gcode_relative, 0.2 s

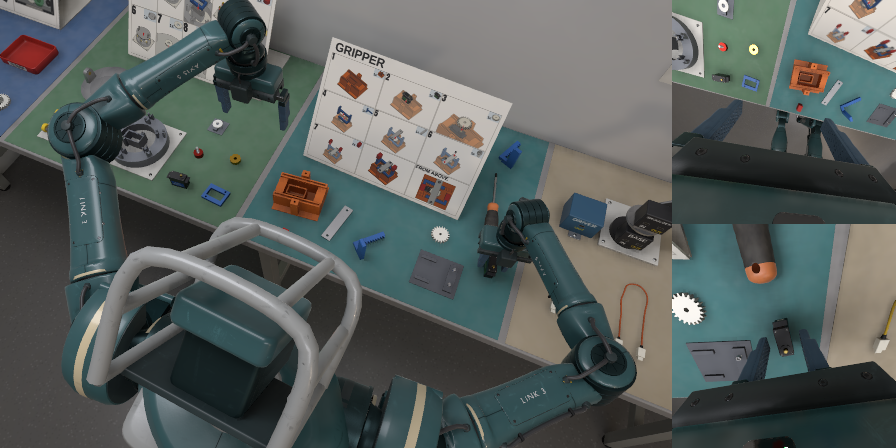R 516 -341 38, -1 -1 -100, 13 -99 1, 42. L 523 213 292, 0 0 -100, 0 -100 0, 110. Base. Camera -52 -124 1040, 47 13 -87, 34 -94 4

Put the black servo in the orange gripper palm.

T1 G91 G1 X0.0 Y0.0 Z0.0 A0.0 B0.0 C-0.5 S2.3
